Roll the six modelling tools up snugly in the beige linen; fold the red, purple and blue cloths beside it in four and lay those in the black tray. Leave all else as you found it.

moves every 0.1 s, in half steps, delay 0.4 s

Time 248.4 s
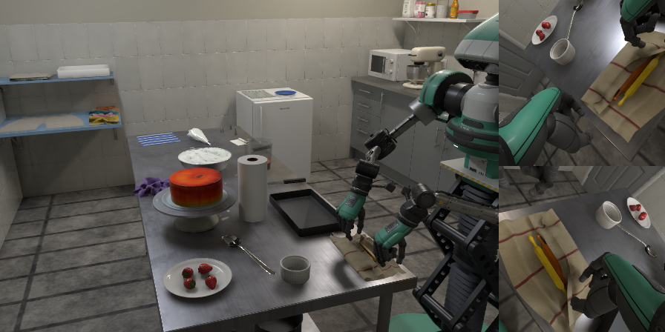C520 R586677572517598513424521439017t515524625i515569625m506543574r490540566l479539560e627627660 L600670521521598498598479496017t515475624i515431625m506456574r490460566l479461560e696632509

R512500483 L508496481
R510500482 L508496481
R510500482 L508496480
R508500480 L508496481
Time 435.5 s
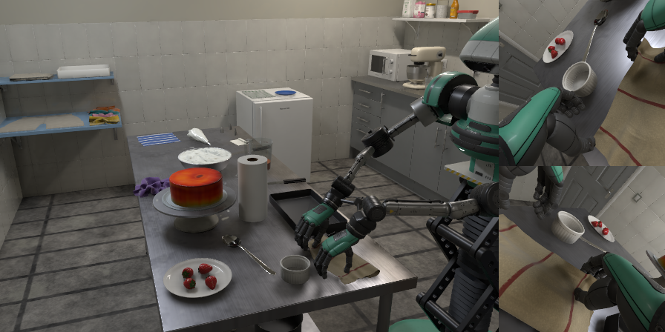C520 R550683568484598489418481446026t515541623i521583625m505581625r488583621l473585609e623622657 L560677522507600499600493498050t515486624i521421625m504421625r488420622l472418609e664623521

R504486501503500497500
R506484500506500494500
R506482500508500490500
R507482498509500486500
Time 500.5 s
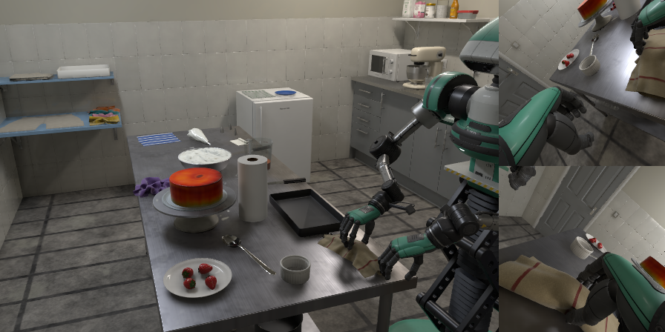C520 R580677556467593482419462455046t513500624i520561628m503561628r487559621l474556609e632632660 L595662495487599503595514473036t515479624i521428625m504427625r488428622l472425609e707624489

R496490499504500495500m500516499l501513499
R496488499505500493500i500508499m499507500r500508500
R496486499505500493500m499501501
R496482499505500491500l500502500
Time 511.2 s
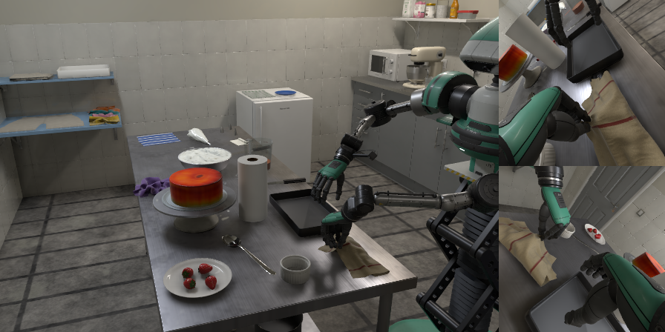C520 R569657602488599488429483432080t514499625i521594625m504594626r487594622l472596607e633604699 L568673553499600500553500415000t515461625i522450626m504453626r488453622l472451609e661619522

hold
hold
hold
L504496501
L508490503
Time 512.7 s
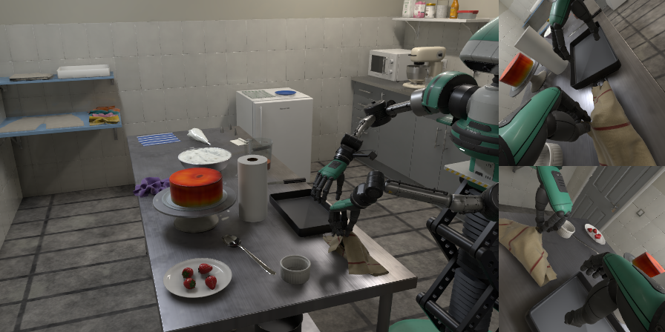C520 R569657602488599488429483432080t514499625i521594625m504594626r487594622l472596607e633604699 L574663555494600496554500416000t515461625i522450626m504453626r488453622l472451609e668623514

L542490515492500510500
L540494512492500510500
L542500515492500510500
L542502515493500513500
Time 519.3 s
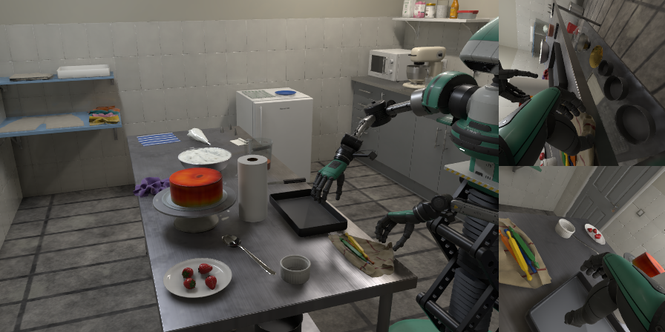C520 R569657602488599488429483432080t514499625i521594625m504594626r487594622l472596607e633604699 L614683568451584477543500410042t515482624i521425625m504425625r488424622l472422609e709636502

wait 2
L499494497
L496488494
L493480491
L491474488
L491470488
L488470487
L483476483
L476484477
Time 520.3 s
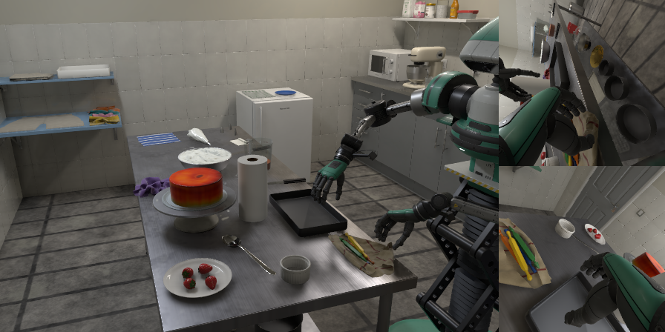C520 R569657602488599488429483432080t514499625i521594625m504594626r487594622l472596607e633604699 L613680567451584477543500410042t515482624i521425625m504425625r488424622l472422609e708635500

L469488472
L468490470
L468492470
L469494472
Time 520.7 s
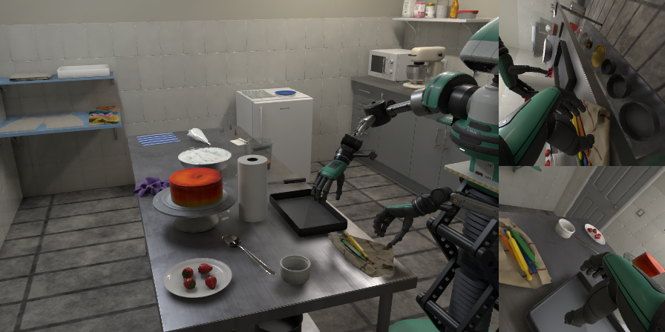C520 R569657602488598488429483432080t514499625i521594625m504594626r487594622l472596607e633604699 L610674564451584477542500409042t515482624i521425625m504425625r488424622l472422609e705632498

L474494478
L482494485499500502500
L492496493
hold
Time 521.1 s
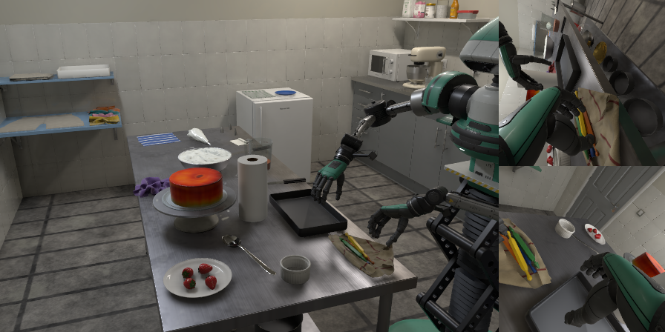C520 R569657602488599488429483432080t514499625i521594625m504594626r487594622l472596607e633604699 L603672558451584477543500410042t515482624i521425625m504425625r488424622l472422609e702630496

hold
hold
L498504499499504502500
L495510496501510504500
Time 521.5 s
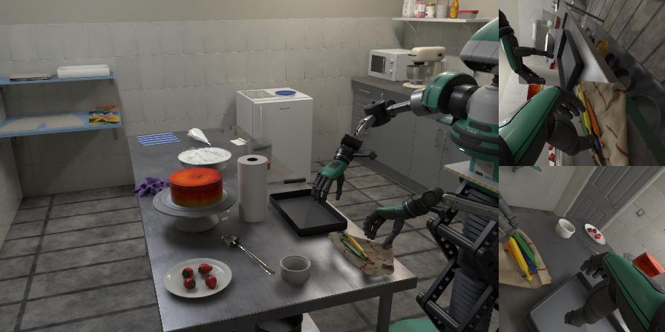C520 R569657602488599488429483432080t514499625i521594625m504594626r487594622l472596607e633604699 L600672555450584477543500410042t515482624i521425625m504425625r488424622l472422609e700629495

L493516491502518505500
L491520490504522508500
L491522490503524510500
L491522490503524510500
L493520491502518507500
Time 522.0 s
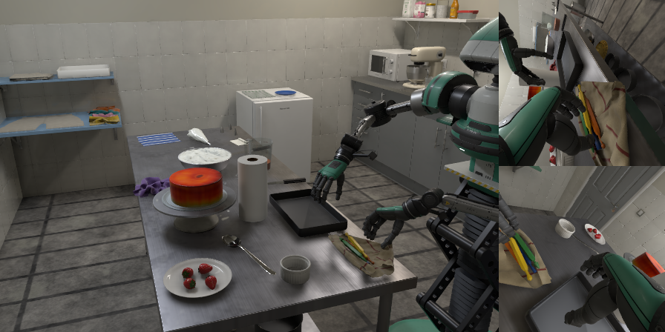C520 R569657602488599488429483432080t514499625i521594625m504594626r487594622l472596607e633604699 L599673555448583479538501408042t515482624i521425625m504425625r488424622l472422609e700627494

L496520494502512505500
L498518499
L498514499
L499510502
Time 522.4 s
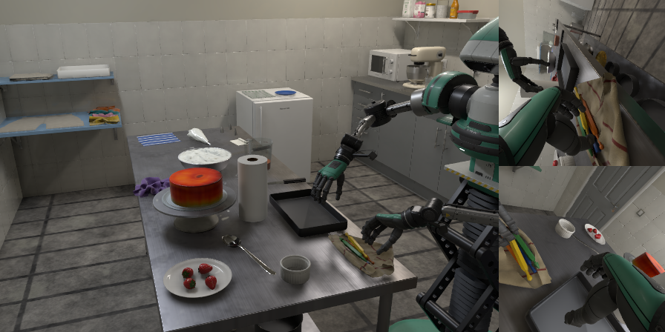C520 R569657602488599488429483432080t514499625i521594625m504594626r487594622l472596607e633604699 L597677553440579490522505403042t515482624i521425625m504425625r488424622l472422609e699624491

L502508501
hold
hold
hold
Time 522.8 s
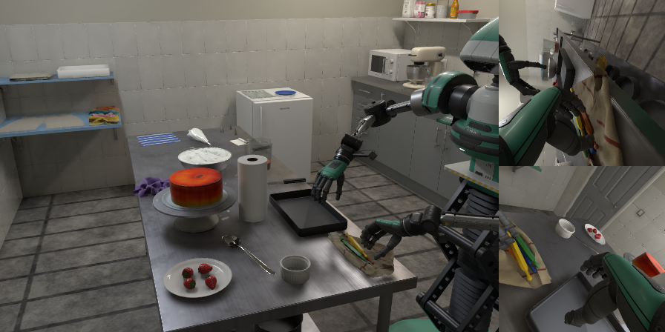C520 R569657602488599488429483432080t514499625i521594625m504594626r487594622l472596607e633604699 L596681553438578493518506402042t515482624i521425625m504425625r488424622l472422609e698624491

L500500500
hold
L500502500
L500504500
L500506500
L500506500
L500506500
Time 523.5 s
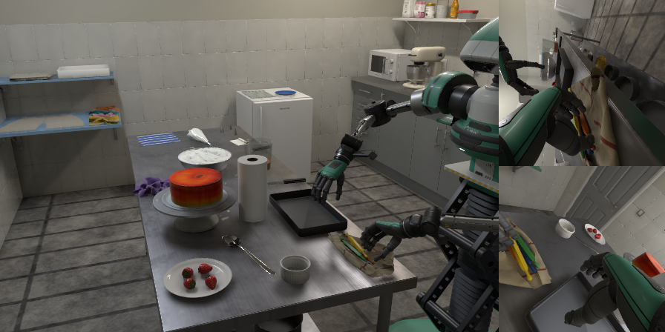C520 R569657602488599488429483432080t514499625i521594625m504594626r487594622l472596607e633604699 L596682553438579493518506402042t515482624i521425625m504425625r488424622l472422609e698624492

L500506500
L500504500
L500500500
hold
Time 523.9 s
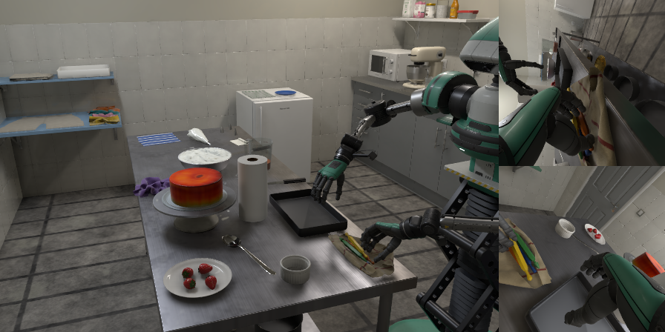C520 R569657602488599488429483432080t514499625i521594625m504594626r487594622l472596607e633604699 L596683553438579493518506402042t515482624i521425625m504425625r488424622l472422609e698624492

Lt501499500
hold
Li501499500
hold
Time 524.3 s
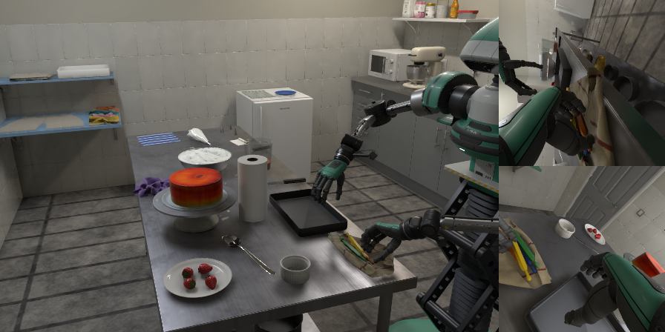C520 R569657602488598488429483432080t514499625i521594625m504594626r487594622l472596607e633604699 L596683553438579493518506402042t514482624i521425625m504425625r488424622l472422609e698625492

Lt501502500i501498500m500498500r500498500l500499500
Lt501508500i501491500m500493500r500492500l500493500
L502498501t501516500i501484500m500487500r500487500l500488499
Lt501523499i500478499m500484500r500484500l500485497
Lt501525498i499485500m500483500r500483500l500486496
L500500500t501526494i499486499m500483500r500483500l500487494
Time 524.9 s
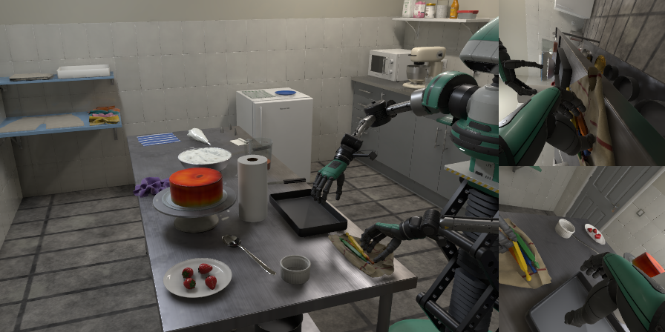C520 R569657602488599488429483432080t514499625i521594625m504594626r487594622l472596607e633604699 L596683553438578493518506402046t515483624i521422625m504422625r488422622l472419609e698625492

Lt500511498m500487500r500490500l500491495
Lt499501500i500495499r500493500
Lt499494503
Ll500499500
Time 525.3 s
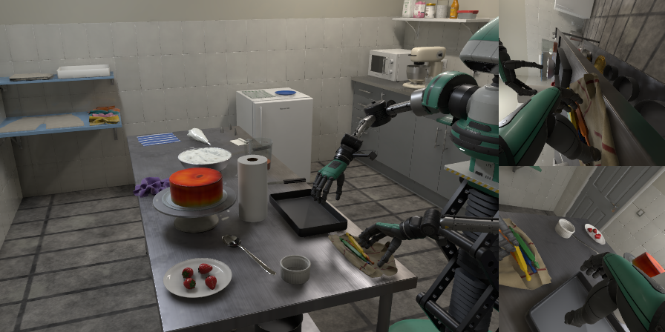C520 R569657602488599488429483432080t514499625i521594625m504594626r487594622l472596607e633604699 L596683553438579493518506402096t516513622i521399625m504401625r488400622l472401605e698624492

hold
L502498501
L506498502
L509498503
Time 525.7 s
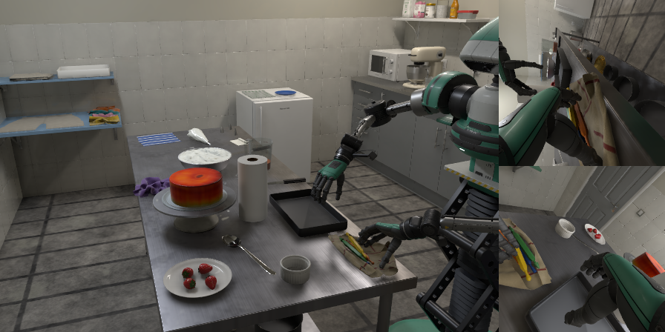C520 R569657602488599488429483432080t514499625i521594625m504594626r487594622l472596607e633604699 L596683553438579493518506402096t515513623i521394624m504394625r487393622l472395602e698625492

L511498504498500499500
L513498505
L513500505498498499500
L513500505
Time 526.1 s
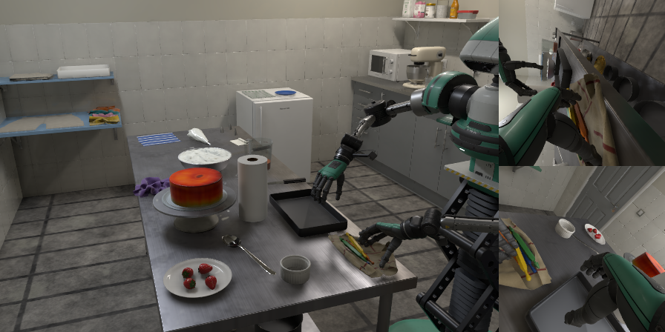C520 R569657602488599488429483432080t514499625i521594625m504594626r487594622l472596607e633604699 L597683553438579493518506402096t515512623i521394624m504394625r487393622l472396602e699625492

L513500505
L513498505
L513498507498498499500
L511500504
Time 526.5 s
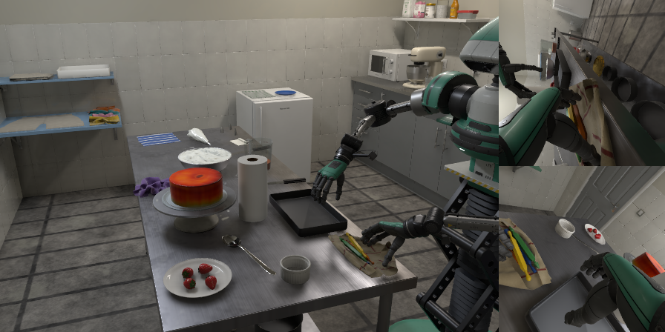C520 R569657602488599488429483432080t514499625i521594625m504594626r487594622l472596607e633604699 L600683554439579492519505402096t515512623i521394624m504394625r487393622l472396602e701625492

L508500503
L504500501
hold
hold
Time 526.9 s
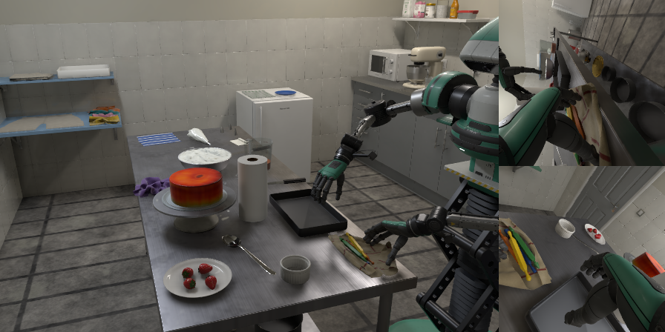C520 R569657602488599488429483432080t514499625i521594625m504594626r487594622l472596607e633604699 L602683555439579491520504402096t515512623i521394624m504394625r487393622l472396602e703626492

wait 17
Rt501502500i500496500m500497500r500497500l500490502 L500496500t500493502i500508502m500503500r500504500l500502501
R503500499t501504500i500494500m500495500r500496500l500489502 L501492498t500492502i500509502m500505500r500505500l500503502
R503500497i500494500r500495500l500490502 L501488496t500493501i500508501
R504500495t500504500i500494500m500495500r500495500l500493501 L499484496i500504500m500505500r500504500
R506502494t500503500i500494500m500495500r500495500l500494500 L498480493i500503500m500505500r500504500l500503502
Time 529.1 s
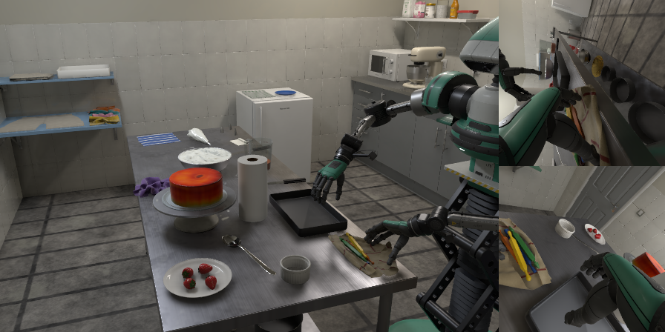C520 R569657602488599488429483432079t515499625i521593625m504593626r487594622l472593608e633604699 L603683555439579491520504402096t515511623i521396625m504394625r487394622l472396603e703626491

R510504489t500504500i500494500m500495500r500495500 L498478489500498500500i500504500m500505500r500504500l500504502
R518510479503500499500i500495500m500495500r500495500l500496500 L495480479498496499500t500504500m500505500r500504500
R524514468503500497500t500504500i500495500m500495500r500495500l500495500 L492484470499494497500i500503500m500505500r500504500
R532518458503502497500t500504500i500495500m500495500r500495500l500494500 L490488463499492497500i500503500m500505500r500504500l501502501
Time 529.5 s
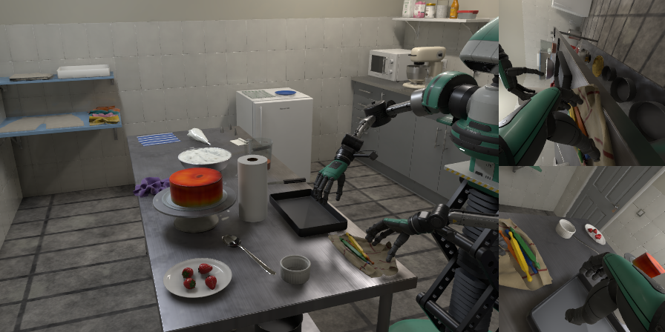C520 R570657601488598488429483432066t515504625i521585625m504587626r487587622l472580609e633604698 L603680554439579490520504402086t515504624i521405626m504401625r488400622l472399604e704624490

R536520451503502497500t500504500i500495500m500495500r500495500l500495500 L488492456499490497500i500503500m500505500r500504500
R539522448503500497500t500504500i500495500m500494500r500495500l500495500 L486494455499490497500i500503500m500505500r500504500l500502501
R537522447503500497500t500505500i500495500m500494500r500495500l500495500 L486494455497490497500i500503500m500505500r500504500l500504502
R536524447504502495500t500505500i500496500m500494500r500495500l500495500 L488494462497490497500i500503500m500505500r500504500
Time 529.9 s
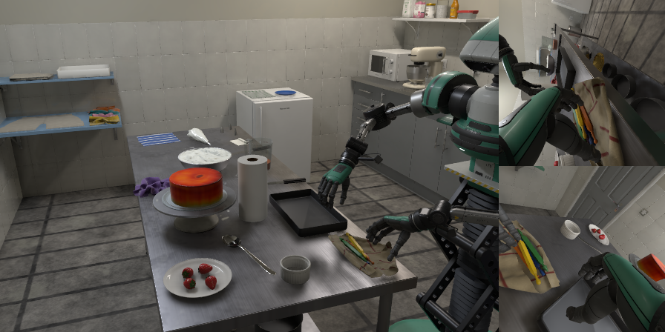C520 R575660595489599490429485432056t515509625i521578625m504581626r487581622l472574609e631608694 L601676548440579487524503403084t515507624i521409626m504407625r488405622l472403606e704622488

R536522445504502495500t500505500i500496500m500494500r500495500l500495500 L489496471i500503500m500505500r500504500l500504502
R537520443503502497500t500505500i500496500m500494500r500495500l500495500 L492500480500496500500i500503500m500505500r500504500l500504501
R535522442503502499500t500506500i500496500m500494500r500495500l500495500 L493504485i500504500m500505500r500504500l500504501
R535522442503502497500t500506500i500496500m500494500r500495500l501495500e491526446 L496506488i500504500m500505500r500505500l500504500
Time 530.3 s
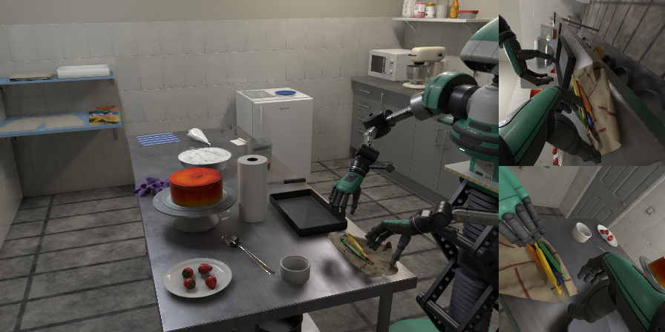C520 R583665584492599492428489432044t515514625i521572625m504573626r487575622l472568609e630615686 L599675539443580482531501405080t515508624i521413626m504413625r488410622l472407608e704620487

R534522444503502497500t500506500i500496500m500494500r500495500l501495500e493522447 L494506492i500504500m500505500r500505500l500501499
R529522453503504499500t500506500i500496500m500494500r500494500 L496506494i500504500m500505500r500505500l499499499
R525522460503502499500t500506499i500496500m500494499r500494500 L496506494i500505500m500505500r500505500l499497498
R516524472501502498500t500506499i500496500m500494499r500494500 L497510497i500505500m500505500r500505500l499497498
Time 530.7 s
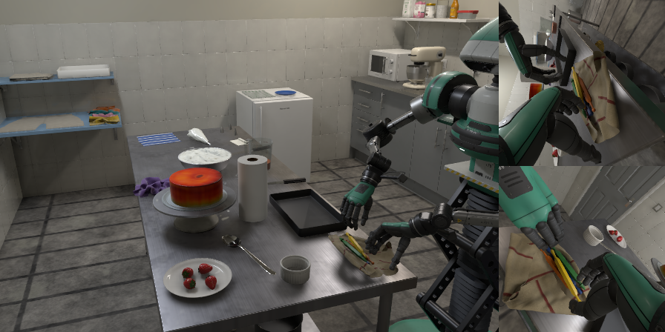C520 R590669572495600495426492433031t515521625i521567625m504566626r487568622l472562609e628622675 L597676535444580481533501406074t515508624i521417626m504420625r488415622l473415610e704619486

R511524481t500506500i500495500m500496500r500494500 L498512499i500506500m500505500r500505500l499497498
R505526491500500500500i500495500r500495500 L500512500i500506500m500505500r500505500l499492498
R501526496t499504500i500495500 L500512500i500506500m500505500r500506500
R501522498t499505500 L500512500i500506500m500505500r500506500
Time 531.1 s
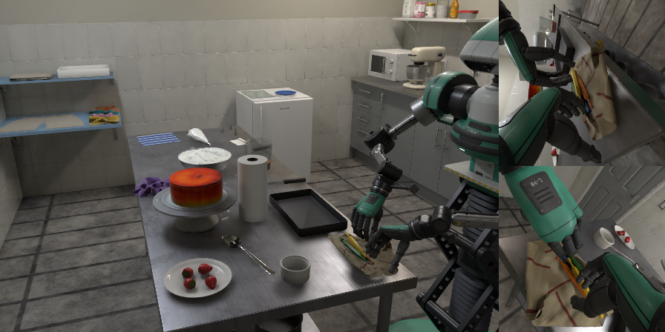C520 R595674564496600497425495434017t516528624i521562625m504558625r487561622l473558609e628626666 L596677534444580481533501406068t515508624i521423626m504426625r488422622l473417611e704620487

R503518497t500505500 L500510500i500506500m500505500r500506500
R503512499t500501500 L501508498i500507500m500505500r500506500
R503508499t501504498i500497499m500498499 Li500507500m500505500r500506500
Rt500502500i500499500m500499500 L502502501i500507500m500505500r500506500
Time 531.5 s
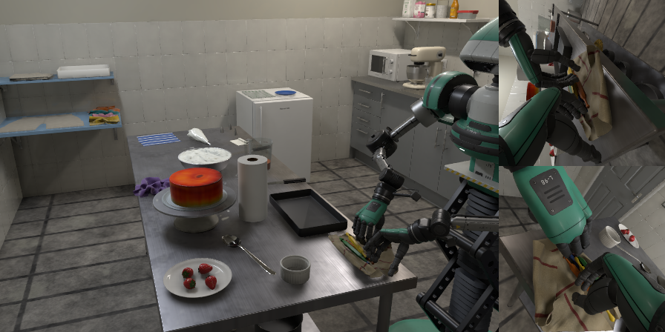C520 R596680562496600497425495434008t515533624i521556625m504556625r487556622l473558609e630628665 L596680534444580481533501406062t515508624i521430626m504432625r488429622l472410609e703620487

Rt500504500i500499500m500499500 Li500507500m500505500r500506500
Rt500506498i500498499m500499499 Lm500505500r500506500
Rt500500501i500501500m500501500 Lt500490502i500505498m500502499r500506500
Rt500498501 Lt500497500i500501499m500502500r500503500l500502500
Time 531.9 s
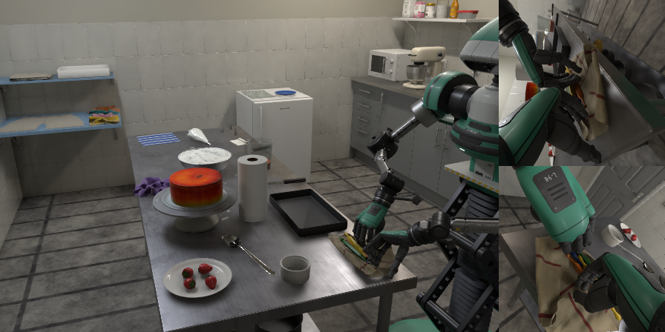C520 R596682562496600497425495434002t515537623i521554625m504555625r487556622l473558609e630629664 L596681534444580481533501406054t515508624i521439626m504439625r488436622l472410609e703621487

Lt500496500r500502499l500505500
Lt500499499i500499501l500505500
Lt500497500m500501500l500505500
Lt500497500l500505500
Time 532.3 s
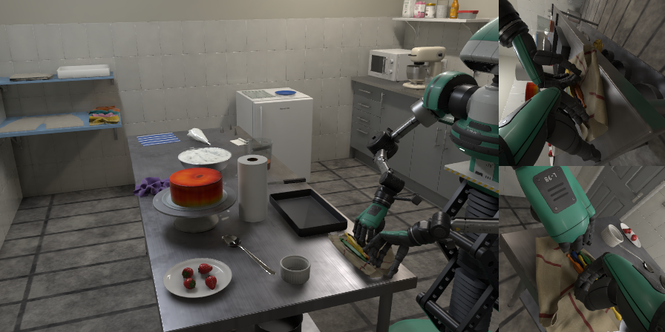C520 R596682562496600497425495434002t515538624i521555625m504556625r487556622l473558609e630629664 L596681534444580481533501406044t515503625i521445625m504443625r488443622l472412609e703621487

Lt500496500l500505500
Ll500505500
Lt500497500l500505500
Lt500495500l500505500
Ll500505500
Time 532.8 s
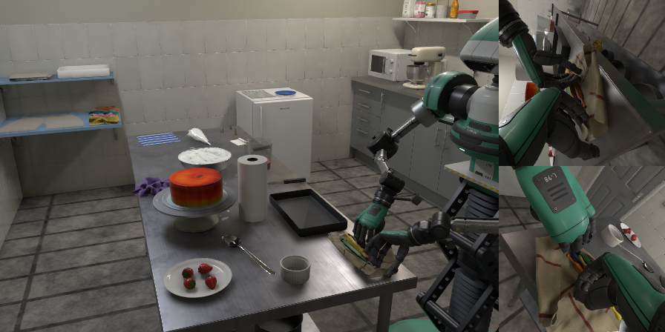C520 R596682562496600497425495434003t515538625i521555625m504556625r487556622l473558609e630629664 L596681534444580481533501406041t515500625i521444626m504444625r488444621l472419609e703621487

R500500500 Lt500494500l500505500
Lt499492500l500505500
Lt499490500l500505500
Lt500489500l501505500
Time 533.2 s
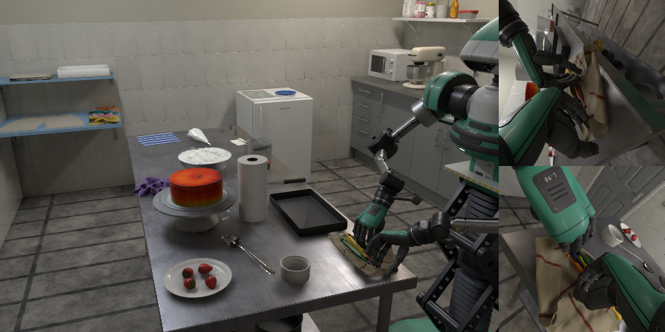C520 R596682562496600497425495434003t515538625i521555625m504556625r487556622l473558609e630629664 L596681534444580481533501406036t515495625i521444626m504444625r488444621l472425609e703621487

Lt500489500l501505500
Lt500490500l500505500
Lt500491500l500505500
Lt500491500l500505500
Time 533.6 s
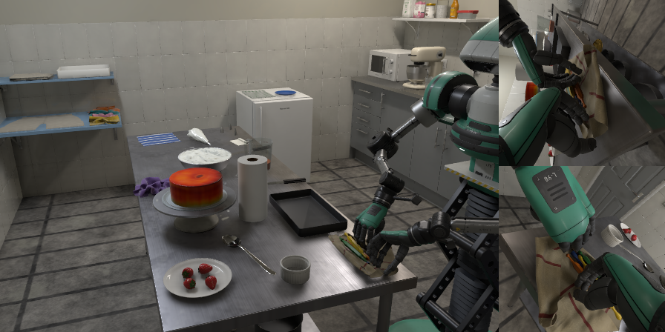C520 R596682562496600497425495434003t515538625i521555625m504556625r487556622l473558609e630629664 L596681534444580481533501406026t515485625i521444626m504444625r488444621l472431609e703621487

Lt500492500l500505500
Lt500492500
L500500500t500495499i500501500
L501504498t501486495i500506497m500503498
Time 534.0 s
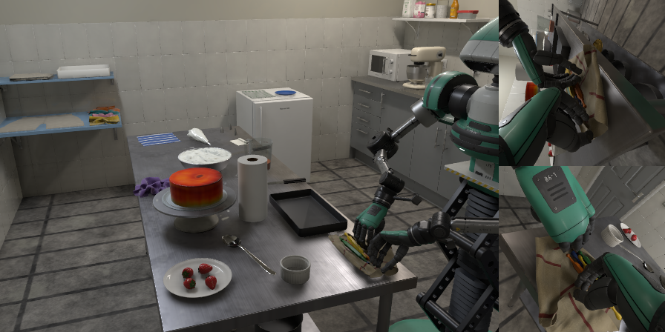C520 R596682562496600497425495434003t515538625i521555625m504556625r487556622l473558609e630629664 L596681534444580481533501406014t515473625i521444626m504444625r488444621l472438609e703621487

L501508498t500497500i501500500m500500499
L501510498i500498500m500499500
L501510498i500497501
L501508498
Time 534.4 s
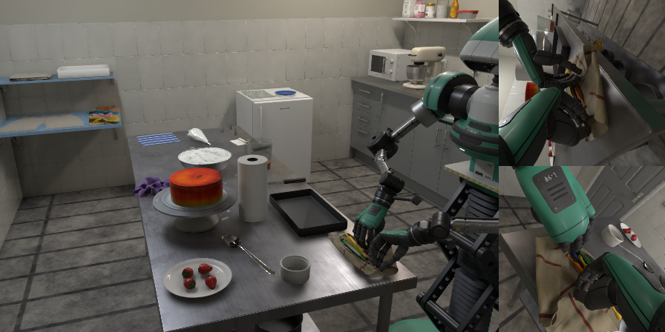C520 R596682562496600497425495434003t515538625i521555625m504556625r487556622l473558609e630629664 L596681534444580481533501406005t515464624i521445626m504444625r488444621l472442609e703621487

L503508499
L501508498499500497500
hold
Li501498501
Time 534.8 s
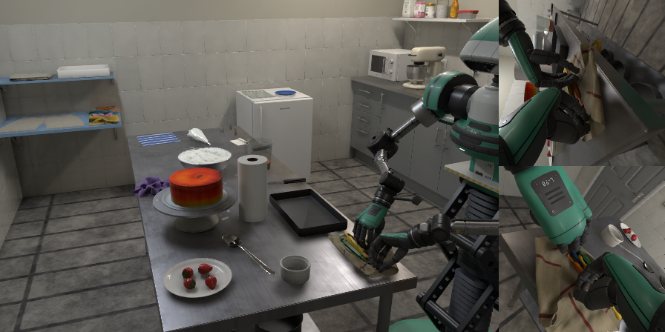C520 R596682562496600497425495434003t515538625i521555625m504556625r487556622l473558609e630629664 L596683534443580481533501406002t515462625i521445625m504444625r488444621l472442609e703621488

L501506498i501497501
hold
Li500497502
Li500497502
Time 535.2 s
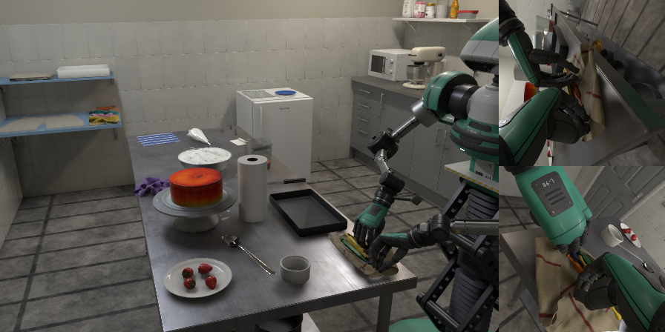C520 R596682562496600497425495434003t515538625i521555625m504556625r487556622l473558609e630629664 L596683534444580481533500406002t515462625i521446625m504444625r488444621l472442609e703621488

Li500496502
hold
Li501495501
R497502501
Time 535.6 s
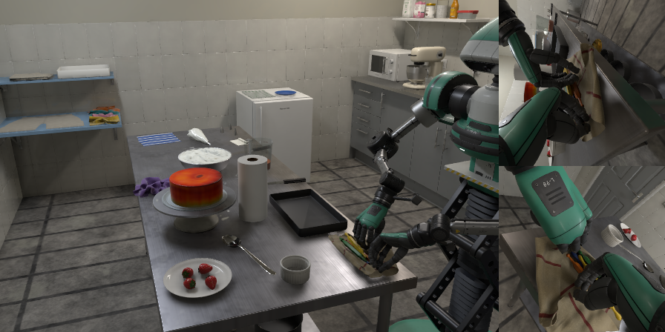C520 R597682562496600497425495434003t515538625i521555625m504556625r487556622l473558609e630629664 L596683534444580481533500406002t515462625i521446625m504444625r488444621l472442609e703621488

R497504501 Li501494501
R497506503
R499508504
R498508506 L500506500
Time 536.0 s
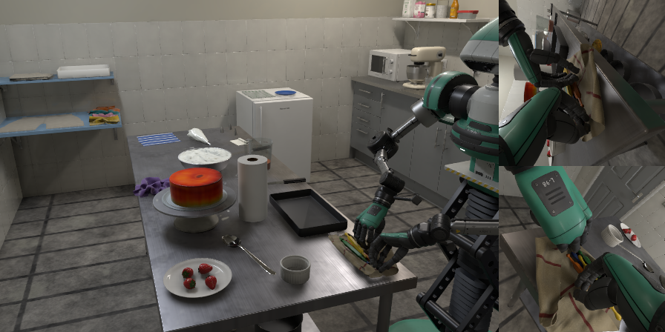C520 R596682562496600497425495434003t515538625i521555625m504556625r487556622l473558609e630629664 L596683534444580481533500406002t515462625i521446625m504444625r488444621l472442609e703621488

R499506504
R497506501 Li501494502
hold
R498504499t499499500
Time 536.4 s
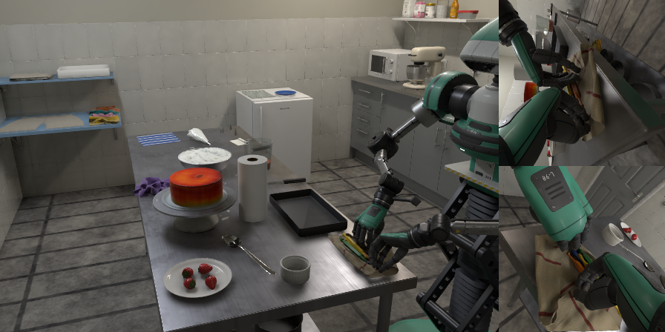C520 R596683563496600497425495434002t515538624i521555625m504556625r487556622l473558609e631629665 L596683534444580481533500406003t515462625i521445625m504444625r488444621l472442609e703621488

Rt499498500
R500502500
hold
hold
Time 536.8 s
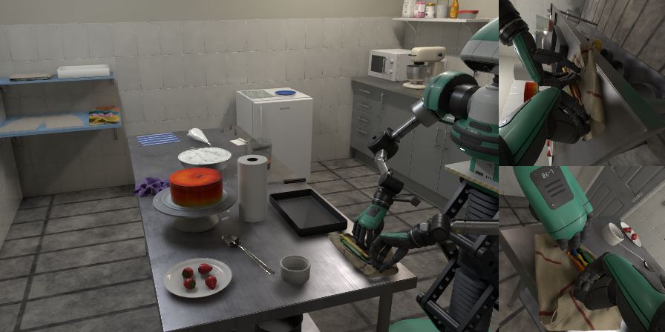C520 R596683563496600497425495434002t515538624i521555625m504556625r487556622l473558609e631629665 L596683534444580481533500406003t515462625i521445625m504444625r488444621l472442609e703621488

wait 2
R497502501 Li501493502
R499502504
R499502510t499498501
R501502515
R502502518
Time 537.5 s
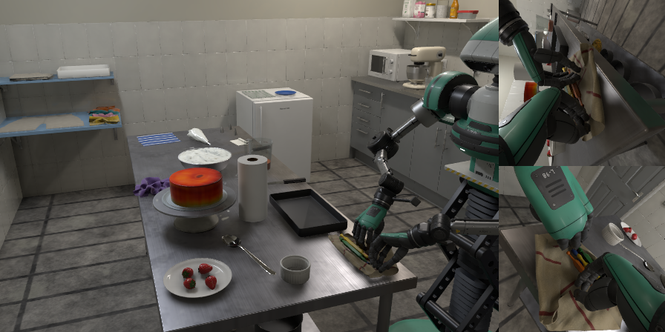C520 R596683563496600497425495434002t515538624i521555625m504556625r487556622l473558609e631629665 L596683534444580481533500406003t515462625i521445625m504444625r488444621l472442609e703621488

R504502520t500497501
R504502520
R503504522 L502506501
R503504522 Li500492502
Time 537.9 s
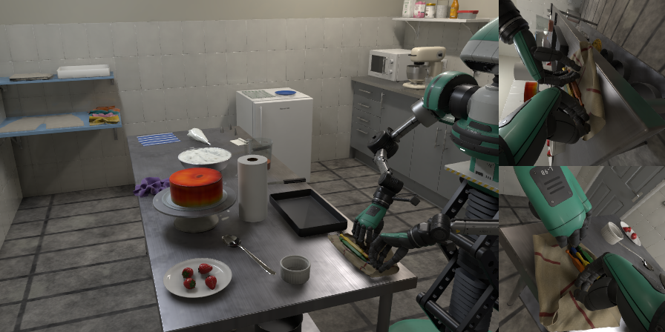C520 R596683565496600497425495434002t515539624i521555625m504556625r487556622l473558609e631629667 L596683534444580481533500406003t515462625i521445625m504444625r488444621l472442609e703621488

R503504522
R505502523
R504504520
R502504518t499497501 Li501495501
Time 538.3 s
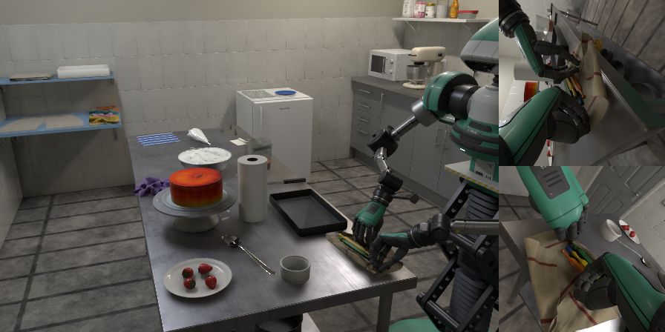C520 R597683569496600497425494434002t515538624i521555625m504556625r487556622l473558609e632628672 L596683533444580481533500406003t515462625i521444625m504444625r488444621l472442609e703621488

hold
Rt499496501
hold
Li501496502
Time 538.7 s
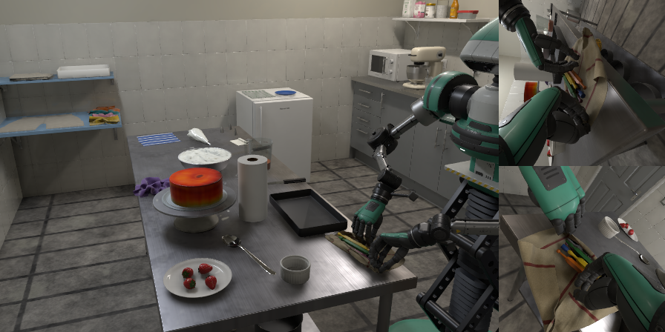C520 R598683573496600496425494434002t515538624i521555625m504556625r487556622l473558609e633627675 L596683534444580481533500406004t515462625i521443626m504444625r488444621l472442609e703621488

Li501497502
hold
Rt499496500
R499504502 Li501496501
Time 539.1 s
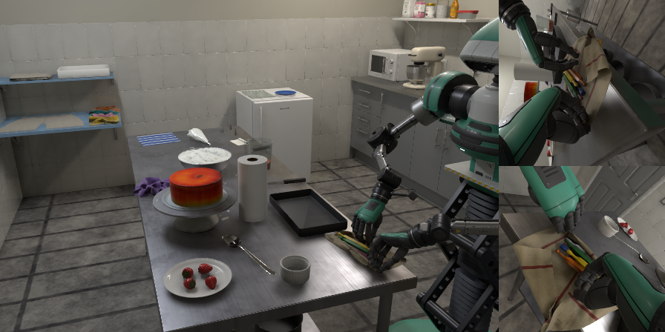C520 R598683574496600496425494434002t515538625i521555625m504556625r487556622l473558609e633627676 L596683534444580481533500406004t515462625i521442625m504444625r488444621l472442609e703621488

Li501496500
hold
Li501497500
Rt500499500m500499500r500497500l500497500
